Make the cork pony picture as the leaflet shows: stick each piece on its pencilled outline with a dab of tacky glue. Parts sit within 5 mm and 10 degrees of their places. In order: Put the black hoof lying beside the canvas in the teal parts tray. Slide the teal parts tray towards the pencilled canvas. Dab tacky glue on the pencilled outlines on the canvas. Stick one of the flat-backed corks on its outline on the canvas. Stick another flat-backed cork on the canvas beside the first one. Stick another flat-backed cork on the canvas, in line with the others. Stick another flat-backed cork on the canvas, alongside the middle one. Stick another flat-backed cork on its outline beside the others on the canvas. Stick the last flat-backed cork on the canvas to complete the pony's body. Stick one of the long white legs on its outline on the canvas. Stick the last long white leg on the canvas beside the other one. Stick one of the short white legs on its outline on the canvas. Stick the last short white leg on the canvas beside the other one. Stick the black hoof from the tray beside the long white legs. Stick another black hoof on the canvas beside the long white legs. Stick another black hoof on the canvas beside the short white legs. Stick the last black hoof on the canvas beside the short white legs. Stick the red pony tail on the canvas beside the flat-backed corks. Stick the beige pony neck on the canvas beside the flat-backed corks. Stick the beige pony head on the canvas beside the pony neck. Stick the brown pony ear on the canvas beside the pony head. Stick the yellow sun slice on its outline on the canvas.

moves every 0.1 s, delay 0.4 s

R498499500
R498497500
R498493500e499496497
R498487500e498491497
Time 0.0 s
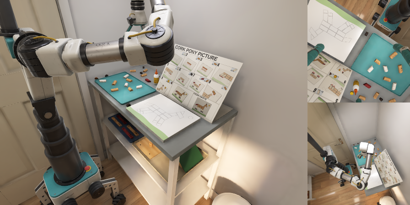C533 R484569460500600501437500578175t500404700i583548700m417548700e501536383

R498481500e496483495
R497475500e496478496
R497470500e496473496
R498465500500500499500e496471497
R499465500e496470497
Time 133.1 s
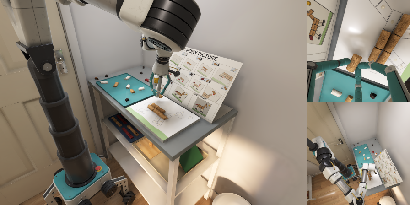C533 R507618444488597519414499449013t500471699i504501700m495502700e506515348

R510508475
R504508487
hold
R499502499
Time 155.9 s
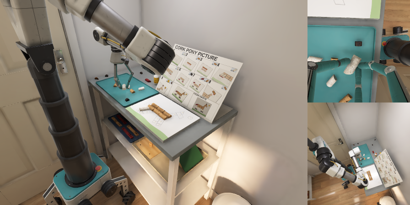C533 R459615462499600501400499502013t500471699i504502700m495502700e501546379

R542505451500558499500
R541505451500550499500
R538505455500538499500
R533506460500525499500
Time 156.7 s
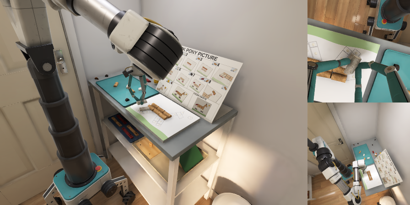C533 R486618431501600500469500595013t500471699i504502700m495502700e499526342

hold
hold
hold
R498507500t500504499i492496497m508496497
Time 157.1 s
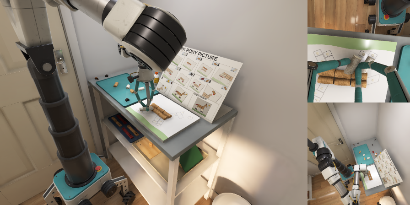C533 R491621425501600500478500597013t500471699i504502700m495502700e499522339

R497515500t500509498i487493494m513494495
R497517500i486493494m514493494
R498514501t500509498m514493494
Rt500509498i486493494m514493494
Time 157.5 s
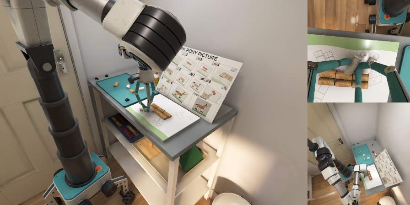C533 R492622424501600500478500598013t500471699i504501700m495502700e498522338

hold
hold
hold
Rt500493501i502502499m498503499
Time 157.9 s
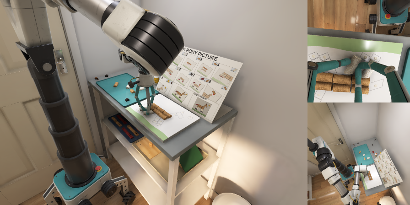C533 R491627424501600500478500597011t500472699i504501700m496501700e498525339

Rt500492501
Rt500492501i502502499m497503499
Rt500493501i504503501m497503501
Rt500493501
Rt500493501m498501501
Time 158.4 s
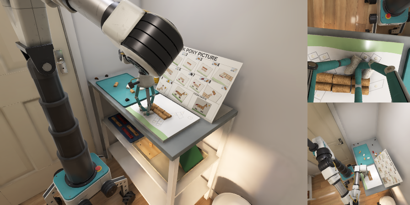C533 R491627424501600500478500597013t500471699i504501700m495501699e498525339

Rt500494500i503502500
Ri503503500
Rt500497499
Rt500498499i501501500
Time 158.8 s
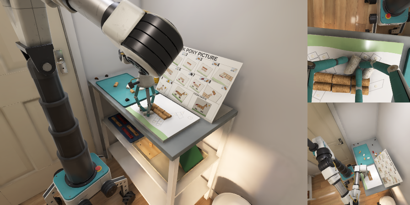C533 R491627424501600500478500597024t500463700i508504699m491505699e498525339

Rt500497499i499500500m498500500
Ri499499501
Ri498498501
Ri498497500
